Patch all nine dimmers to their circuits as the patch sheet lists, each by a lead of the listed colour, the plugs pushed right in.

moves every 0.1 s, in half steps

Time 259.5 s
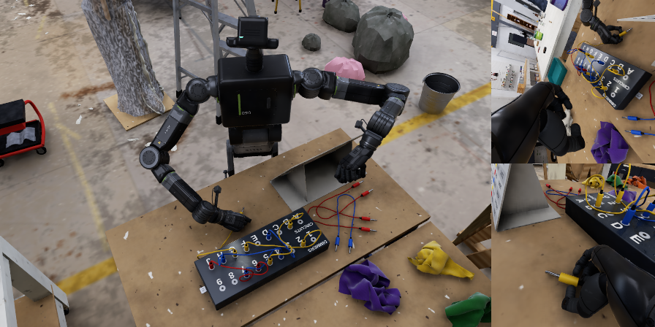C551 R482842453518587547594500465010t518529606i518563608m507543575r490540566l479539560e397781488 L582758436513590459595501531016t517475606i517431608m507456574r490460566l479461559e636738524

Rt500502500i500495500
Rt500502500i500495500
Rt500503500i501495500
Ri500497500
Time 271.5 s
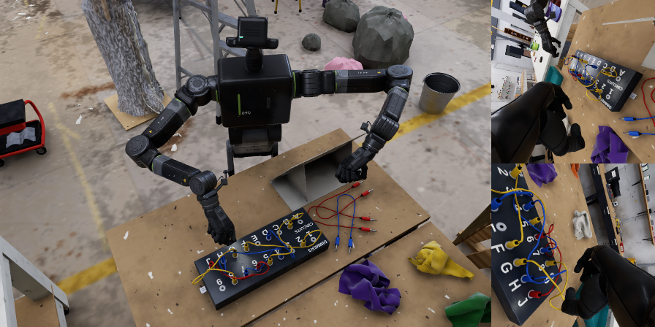C551 R466787397475591466580500440017t517525607i517570608m506543575r490540567l478539560e395750471 L584762438507591459598500518016t517475606i517431608m507456574r490460566l479461559e637722529

L521542528504542502500
L521544528504542500500
L521544528506540499500
L521544528508540499500
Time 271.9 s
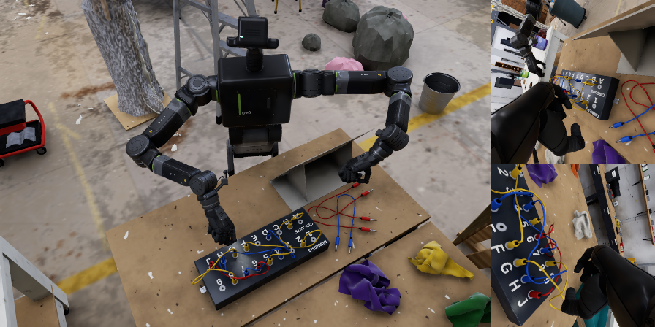C551 R466787397475591466580500440017t517525607i517570608m506543575r490540567l478539560e395750471 L589772444495592462599501489016t517475606i517431608m507456574r490460566l479461559e637725530

L523546528510540497500
L523548530510540497500
L525552531512540495500
L525554531514538495500
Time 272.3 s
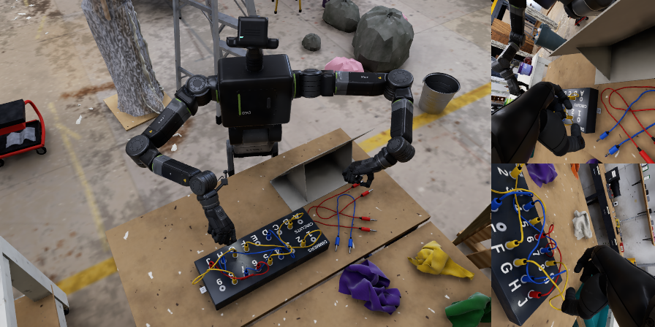C551 R466787397475591466580500440017t517525607i517570608m506543575r490540567l478539560e395750471 L594782450488595471593501462016t517475606i517431608m507456574r490460566l479461559e637725526

L525554531515538492500
L528556533517538490500
L528556535517536488500
L528560537519534486500
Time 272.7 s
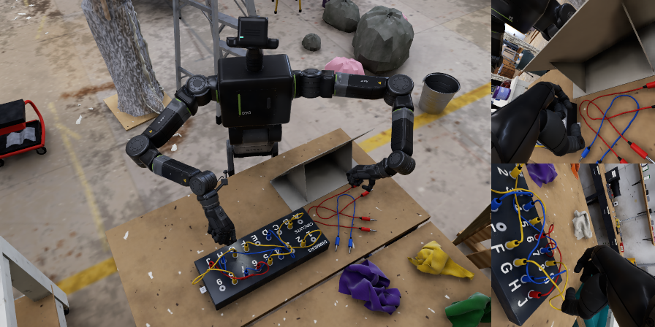C551 R466787397475591466580500440017t517525607i517570608m506543575r490540567l478539560e395750471 L600795457488598485580501440016t517475606i517431608m507456574r490460566l479461559e635726519

L528560537518532484500
L530562537520530480500
L530562537520528478500e490518467
L530564537521526474500e490522467
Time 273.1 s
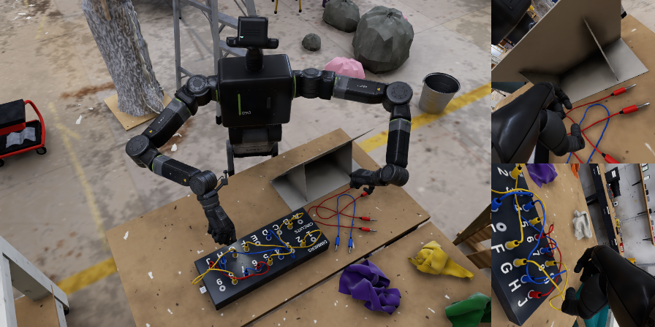C551 R466787397475591466580500440017t517525607i517570608m506543575r490540567l478539560e395750471 L606808465500600501566501425016t517475606i517431608m507456574r490460566l479461559e633728512

L530564537521522474500
L530564535521520470500
L528564535521516468500e484532467
L526562535521514468500e482534468
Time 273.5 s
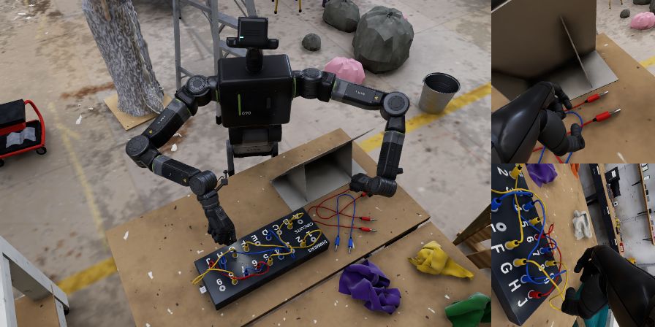C551 R466787397475591466580500440017t517525607i517570608m506543575r490540567l478539560e395751471 L613821472521597514555500417016t517475606i517431608m507456574r490460566l479461559e630733505

L528562535521510468500
L527558531519508468500e476538462
L523558530517506470500e477544468
L512536521510504481500e486530483
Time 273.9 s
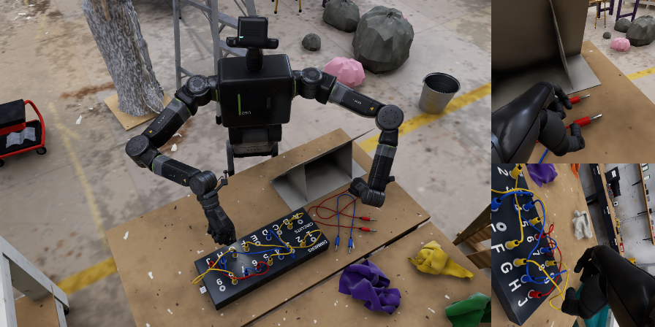C551 R466787397475591467580500440017t517525607i517570608m506543575r490540567l478539560e395750471 L620833479542587525551501414016t517475606i517431608m507456574r490460566l479461559e626741498

hold
hold
hold
hold
hold
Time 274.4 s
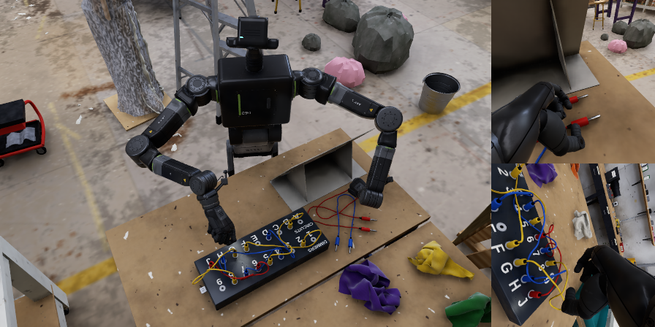C551 R466787397475591466580500440017t517525607i517570608m506543575r490540567l478539560e395751471 L620834479543587525550500414016t517475606i517431608m507456574r490460566l479461559e625743497

L502518500500498498500
L504538502
L504544502
L500532500
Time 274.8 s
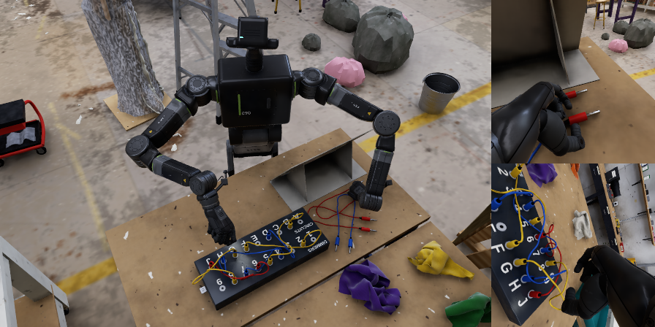C551 R466787397475591466580500440017t517525607i517570608m506543575r490540567l478539560e395751471 L621840479543586526551500414016t517475606i517431608m507456574r490460566l479461559e623746495

L498518500
hold
hold
hold
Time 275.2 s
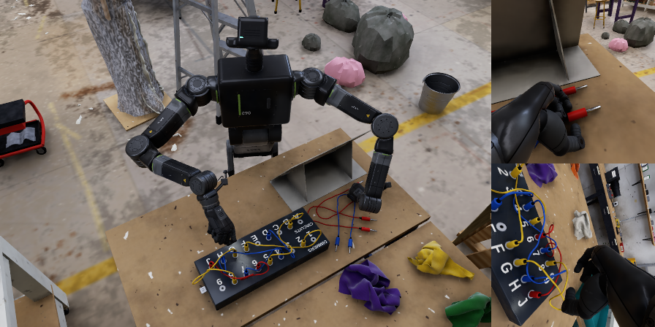C551 R466787397475591466580500440017t517525607i517570608m506543575r490540567l478539560e395751471 L621842479543586526551500414016t517475606i517431608m507456574r490460566l479461559e622748495

Lm499500501
hold
Lt500497500i500504500
Lt501495500i501505500
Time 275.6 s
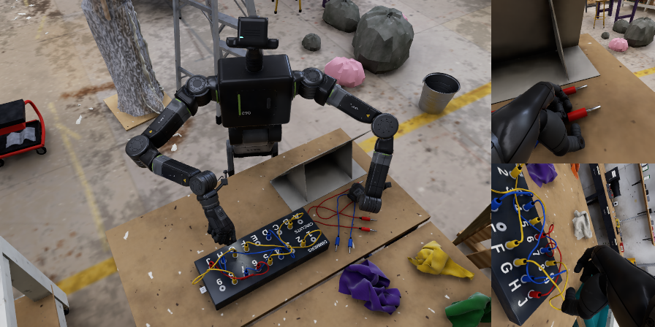C551 R466787397475591466580500440017t517525607i517570608m506543575r490540567l478539560e395751471 L621842479543586526551500414015t517474606i517432608m506456574r490460566l479461559e622748495

Li501505500
Li500505500
Li500505500
Lt500499500i501505500
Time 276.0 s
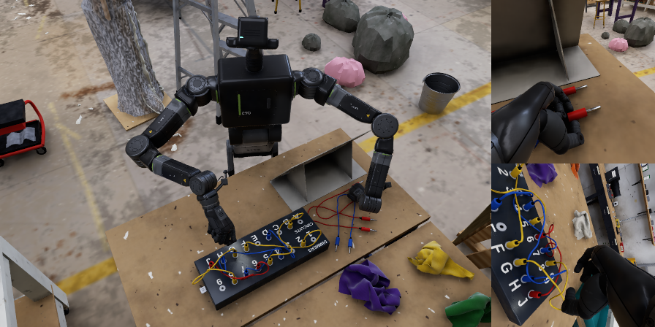C551 R466787397475591466580500440017t517525607i517570608m506543575r490540567l478539560e395751471 L621842479543586526551500414007t518470606i518438608m506456574r490460566l479461559e622748495

Lt500498500i501505500
Lt500497500i501505500
Lt500498500i500501499
Lt500493497i501508496m501500498r500500498l500500499
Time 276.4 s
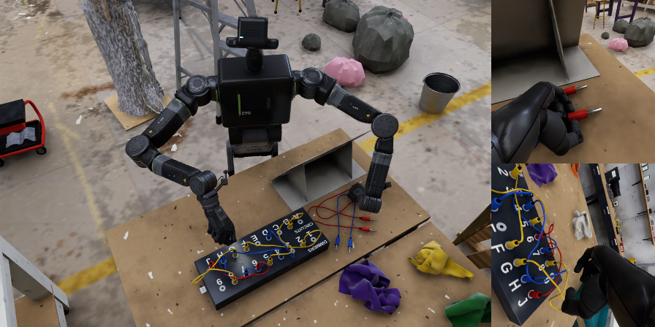C551 R466787397475591466580500440017t517525607i517570608m506543575r490540567l478539560e395751471 L621842479543586526551500414004t518468607i519441609m506456574r490460566l479461559e622748495

Lt501486493i502514491m501500497r500500497l500500497
Lt502482490i503518489m500500497r500500497
Lm500500497r500500497l501500497
Lm500500497r500500497
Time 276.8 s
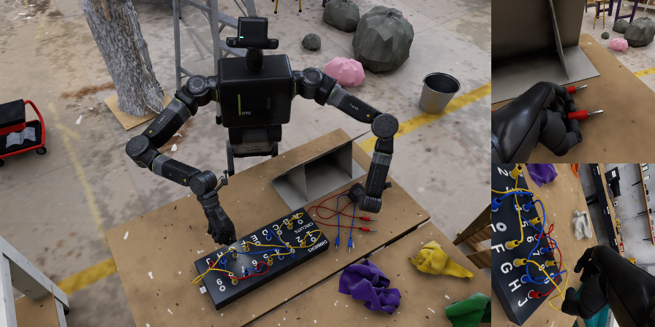C551 R466787397475591466580500440017t517525607i517570608m506543575r490540567l478539560e395751471 L621842479543586526551500414003t517467607i521442608m506456571r490460563l479461556e622748495

Lt502486493i501514492m500500497r500500497l501499498
Lt502489495i501511494m500500497r500500497l500500498
Lt501492496i501509496m500500497l500500498
Lm500500497r500499497l500500498
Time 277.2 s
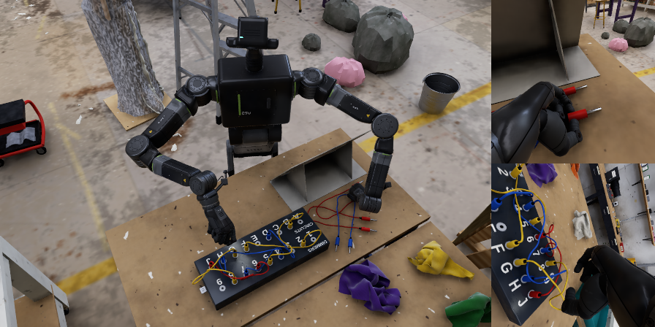C551 R466787397475591466580500440017t517525607i517570608m506543575r490540567l478539560e395751471 L621842479543586526551500414002t517467607i519442608m506456567r490460559l479460553e622748495

R483486514500510500500 L500480502498500502500m500500497l500499498
R463468530500524500500 L500456502494500503500t501490495i502511494
R443450548500534500500 L498434502485504508500t502489494i503512493m500499498r499499499l500499499
R434442557500538500500 L494428503475508513500r499499499l500499499
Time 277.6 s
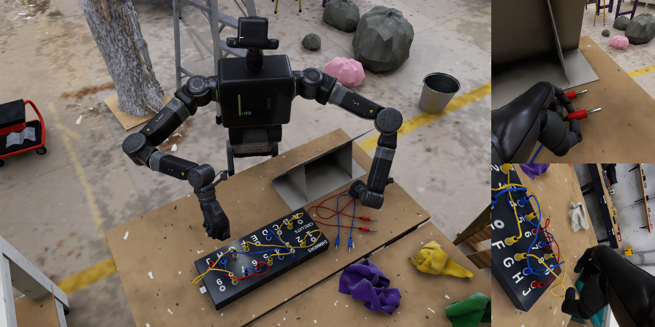C551 R460782402470591470571500429017t517525607i517570608m506543575r490540567l478539560e391749474 L621835479541589521550497414003t517467607i520442608m506456564r490459557l479459552e627743500

R426438562500538500500 L492426501467510516500t501488493i501513492e544446578
R424436564500536500500 L490428497466510518500r500499499
R424436564500532502500 L487428493466510518500t503489494i495511494
R426438562502526502500 L487428491468510518500t505491495i493507495r500499499
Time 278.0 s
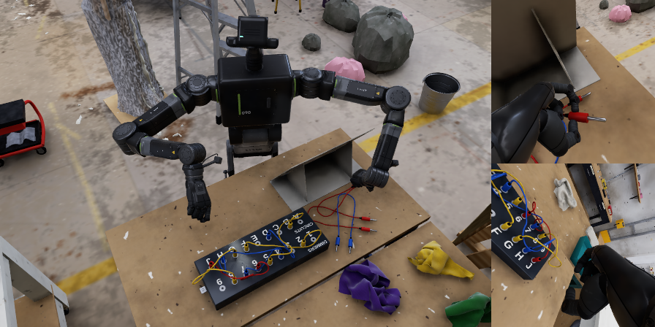C551 R445770415464591478551499414017t517525607i517570608m506543575r490540567l478539560e382743482 L618821477531595497545482413002t515466607i526444608m506455563r490458556l478458551e635734516

R426438560502520502500 L487426491468510518500
R428440560502516500500 L485424492468510518500i498509495
R448456544500510500500 L483422492466510518500t502492496i500509496
R474478521 L481420490466510518500
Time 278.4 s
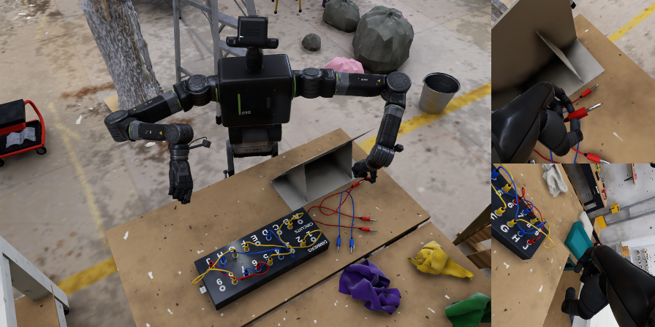C551 R432759426462591482541499409017t517525607i517570608m506543575r490540567l478539560e374737492 L615806474518594472542467415003t519466606i518442608m506455563r490457556l478458551e638732533

L481420488468510518500
R500500498 L480418484468510518500
L480414484466510518500t501491495i502510494
L480412486466510518500t501490495i502511494
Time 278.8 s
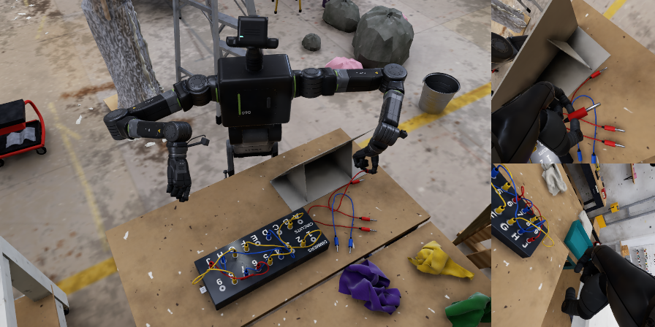C551 R431758426461591482541500409017t517525607i517570608m506543575r490540567l478539560e374737493 L611789471504586450541453422003t519467606i518442609m506455563r490457556l478458551e638733546

L478408486466510518500t501489494i502512493
L476406484466510518500t501488494i503513493e493516533
L474400483466510518500e497516526
Re500492500 L474398483466510518500t501486493i503514492e496516517
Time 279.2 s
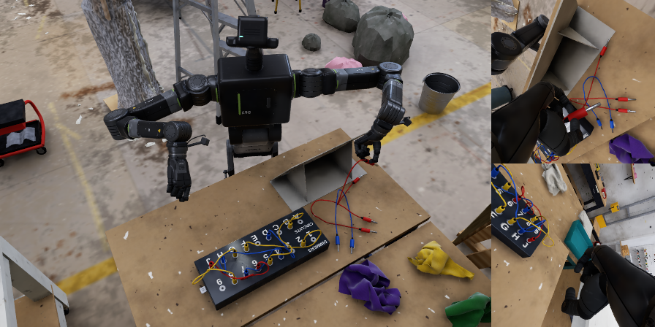C551 R431758426461591482541500409017t517525607i517570608m506543575r490540567l478539560e374737493 L606769467490571431543440432003t519467606i518442608m506455563r490457556l478458551e637735553

L476396482467510516500t501484492i503515490
L476390482468510518500t502483491i504517489
L476386482468510518500t502483490
L476386484469510515500i503517488
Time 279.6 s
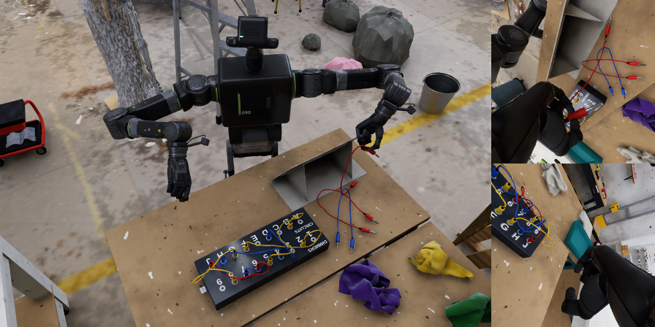C551 R431758426461591482541500409017t517525607i517570608m506543575r490540567l478539560e374736493 L600747464478552418546431444002t518466606i518442608m506455563r490457556l478458551e637736554

L478386484471510515500
L478384484473508513500
L482386486475508513500
L483386488477508512500
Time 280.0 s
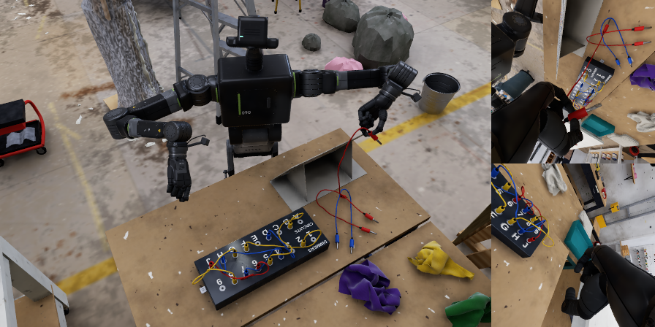C551 R431758426461591482541500409017t517525607i517570608m506543575r490540567l478539560e374736493 L596723460469534411549426455002t518466606i519442608m506455563r490457556l478458551e638733548

L485390490479506510500
L487392491481504510500
L489400493485504508500
L491410493487504507500
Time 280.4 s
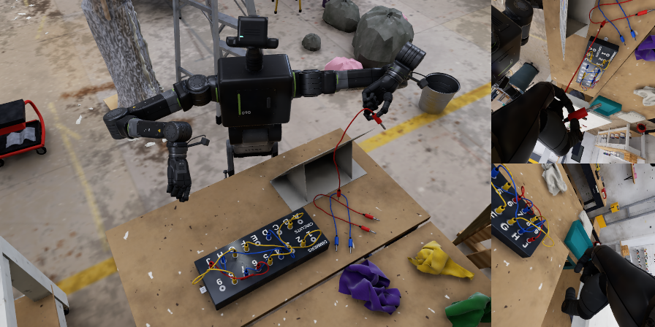C551 R431758426461591482541500409017t517525607i517570608m506543575r490540567l478539560e374736493 L594701459464520409553424462002t518466606i519442608m506455563r490457556l478458551e638726541

L491422495488504505500
L493432495490502505500t502483491e495470476
L496440496t501488494i502513492e494466485
L496448496494500503500t501489495i502512493e494470485
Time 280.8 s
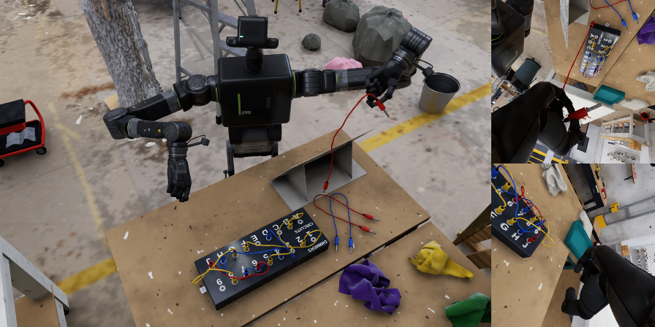C551 R431758426461591482541500409017t517525607i517570608m506543575r490540567l478539560e374736493 L592687458461513409555424466002t518466606i519442608m506455563r490457556l478458551e637720535

L496466498t501487494i502514492
Lt501490495i501512493m500499499
Lt501492496i499509494
hold
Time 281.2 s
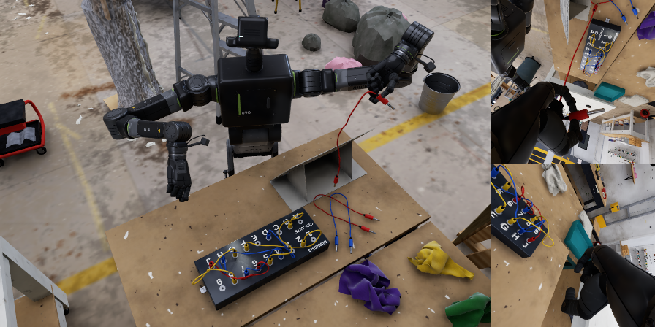C551 R431758426461591482541500409017t517525607i517570608m506543575r490540567l478539560e374736493 L592682457461511409555423467003t517467607i523443609m506454562r490457556l478458551e637717534

hold
Lt502492496i501509495
L498498500
hold
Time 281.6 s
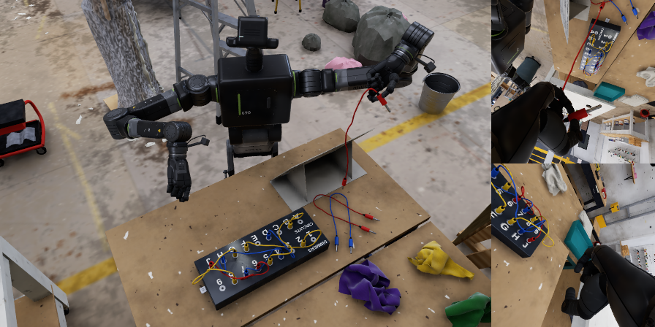C551 R431758426461591482541500409017t517525607i517570608m506543575r490540567l478539560e374736493 L592683457461511408555423467003t518467607i518442608m506454562r490457556l478458551e637717534

hold
hold
hold
L479496496502504500500
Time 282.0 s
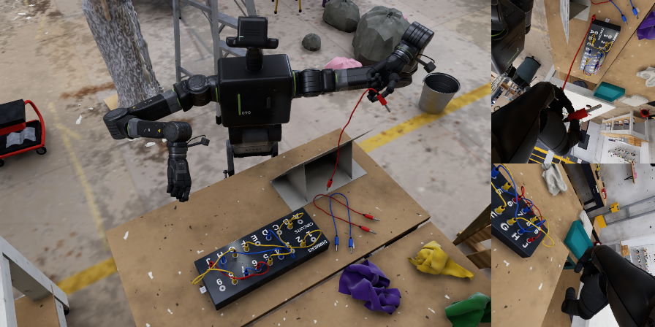C551 R431758426461591482541500409017t517525607i517570608m506543575r490540567l478539560e374736493 L592683457461511408555423467003t518467607i518442608m506454562r490457556l478458551e637717534

L459496490506506501500
L442494486508506501500
L434492483508508501500
L430492481508508501500
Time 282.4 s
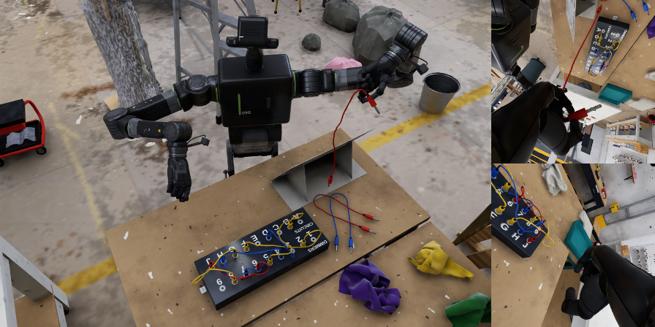C551 R431758426461591482541500409017t517525607i517570608m506543575r490540567l478539560e374736493 L582682455457515411554425461003t518467607i518442608m506454562r490457556l478458551e635713529

L426494482508510501500
L416494483510510501500
L408492482512512501500e475456454
L398494483514512501500e471454451
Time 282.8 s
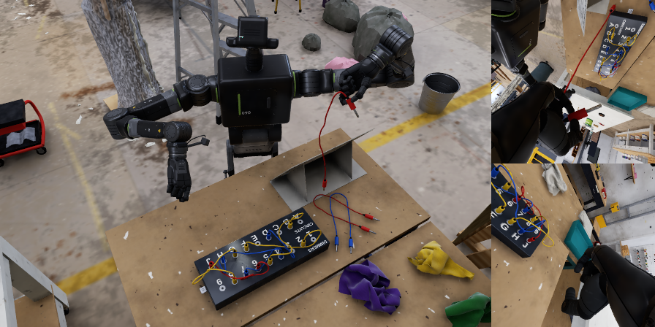C551 R431758426461591482541500409017t517525607i517570608m506543575r490540567l478539560e374736493 L565681451451522416551429452003t518467607i518442608m506454562r490457556l478458551e631706520

L390498488514512503500e466456449
L385504494514514503500e462458448
L382508502514514503500
L383512512514514503500t501490495i502511494m500501501
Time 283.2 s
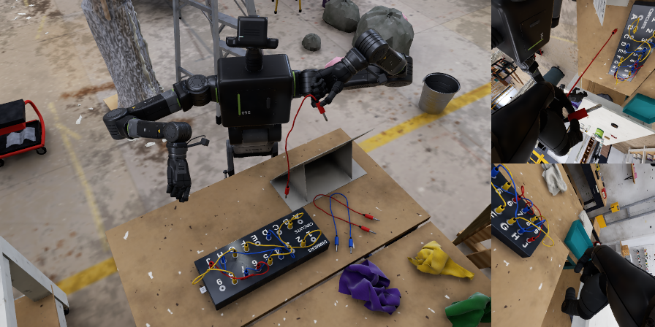C551 R431758426461591483541500409017t517525607i517570608m506543575r490540567l478539560e374736493 L542682450443529423547435440003t518467607i518442608m506454562r490457556l478458551e624697509

L383516520514514503500t501489495i502512493e457470452
L386520528514516503500t501488494i503513492e457470456
L389524534514516503500t501486493i503515491e455472458
L393526537514514503500t502484491i504516489e455476458
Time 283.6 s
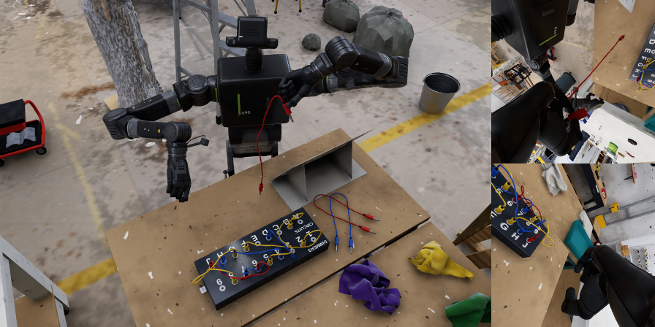C551 R431758426461591482541500409017t517525607i517570608m506543575r490540567l478539560e374736493 L518686455436536433541442429003t518467607i518442608m506455563r490457556l478458551e615691500

L400530539514514503500t502482490i504517488e454482461
L409530538514514503500e455494454
L419534535512512503500e456506448
L427536532510510503500t501485492i503516490e459506452
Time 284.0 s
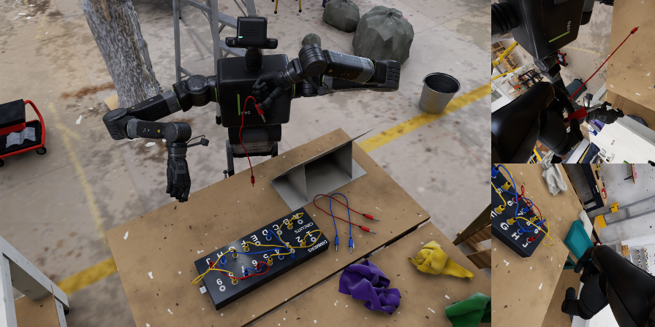C551 R431758426462591482541500409017t517525607i517570608m506543575r490540567l478539560e374736493 L498693462430542442535450421003t518467606i518442608m506455563r490457556l478458551e605689491

L434540527510510503500t501487493i503514491e462504462
L444540524510510503500t501489494i503512492m500499499e465504470
L452544519510508501500t500491495i501511493e469508471
L459548516508504501500t500492497i501509495e475508476
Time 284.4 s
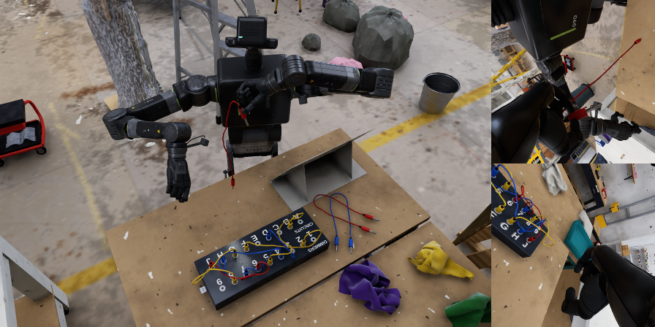C551 R431758426462591483541500409017t517525607i517570608m506543575r490540567l478539560e374736493 L485702467426545450531457415003t518467606i518442608m506454562r490457556l478458551e598689484

L465552514508500501500e482508482
L475560511508494501500e489508487
L483568508508492501500t501491496i502510494m500501501e495512488
L492578501508492501500e503518488
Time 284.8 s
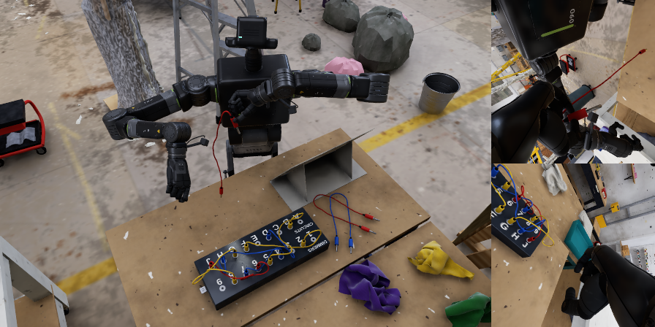C551 R431758426462591483541500409017t517525607i517570608m506543575r490540567l478539560e374736493 L479715469427548450534462414003t517467607i518442608m506455562r490457556l478458551e595691481

L501584494510490501500t501489495i502512493e507526487
L508590481512488503500t501489494i503513492e511534487
L511596471512488503500t501487493i503514491e510540485
L515598456512488501500e510550481
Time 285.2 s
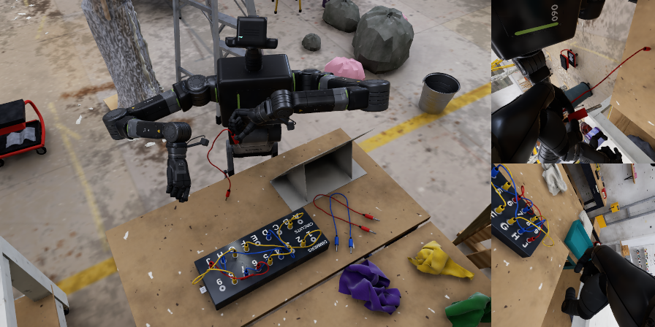C551 R431758426462591482541500409017t517525607i517570608m506543575r490540567l478539560e374736493 L479733465431551449540469414003t518467607i518442608m506455563r490457556l478458551e597698478

L518598446514488501500t501485492i503516489e508556479
L521596435514486501500t501486493i503515490
L521592431514486501500t501489495i502513492
L524588425514486501500t501487494i502514491
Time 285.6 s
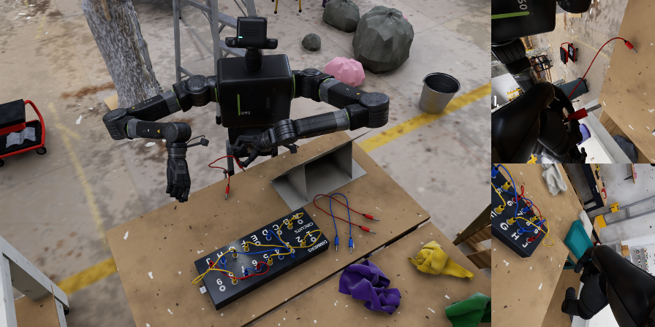C551 R431758426462591482541500409017t517525607i517570608m506543575r490540567l478539560e374736493 L483754452435556448548478415003t518467607i518442608m506455563r490457556l478458551e599710473

L524584421514486501500t501489494i503513492e502570484
L525582417514486501500t501492496i502509494m500499499e499568486
L525580417512486501500e493566487
L526580419512486501500e487566487
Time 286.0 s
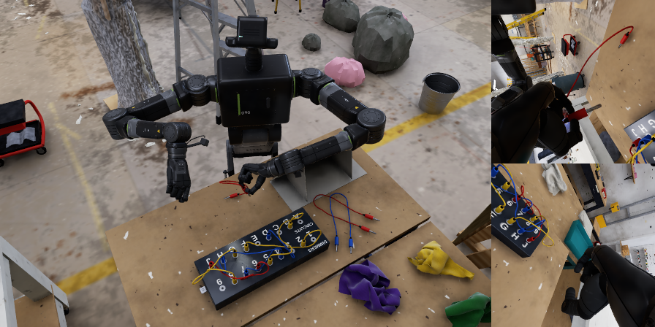C551 R431758426462591483541500409017t517525607i517570608m506543575r490540567l478539560e373735493 L488771435440561448556487418003t518467607i518442608m506454562r490457556l478458551e598725470

L524580421514486501500i502510494e485564490
L524584423514486501500t500491495i502511493m500501501e474564487
L522586427514486501500e471568489
L519590436512486503500t501489495i503513492e469564491
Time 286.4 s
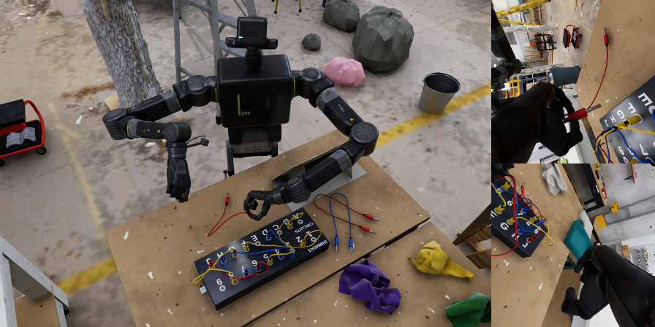C551 R431758426462591482541500409017t517525607i517570608m506543575r490540567l478539560e373736493 L493789419444566449564495423003t518467606i518442608m506455563r490457556l478458551e594739468

L519600448512486501500i503512493e467564493
L515594466i503513492e472560499
L508578481502496500500t501487494i502514491e474552501
L503548494t502485491i500516489
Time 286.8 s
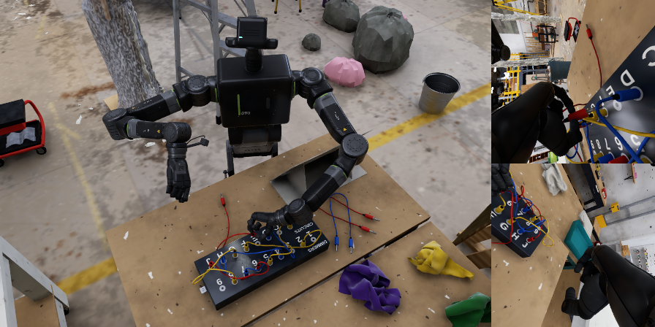C551 R431758426462591482541500409017t517525607i517570608m506543575r490540567l478539560e373736493 L495808411447569450568500427003t517467607i518442608m506455563r490457556l478458551e588751467

Lt501489494i503512492m500499499
L502498502t500491496i502510494
Lt500492496
hold
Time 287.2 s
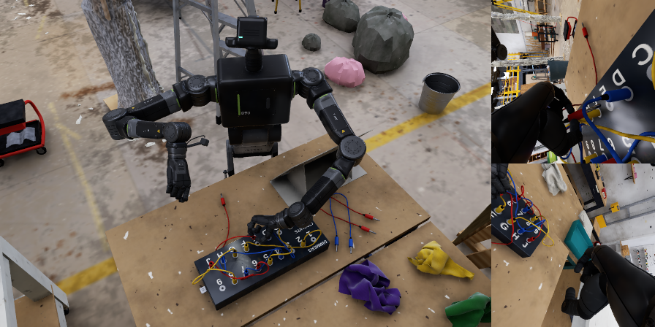C551 R431758426462591482541500409017t517525607i517570608m506543575r490540567l478539560e373736493 L495810410447568450569500427003t518467607i518442608m506454562r490457556l478458551e587753467

hold
hold
L504496504
hold
hold
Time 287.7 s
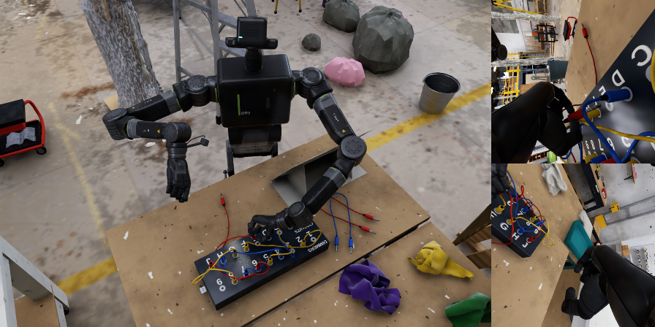C551 R431758426462591483541500409017t517525607i517570608m506543575r490540567l478539560e374736493 L496810411447568450569500427003t518467607i518442608m506454562r490457556l478458551e588753468

hold
L500502504494500505500
L500506504489500509500
L501510506485500514500e512542519
L500508504485500514500e510544521
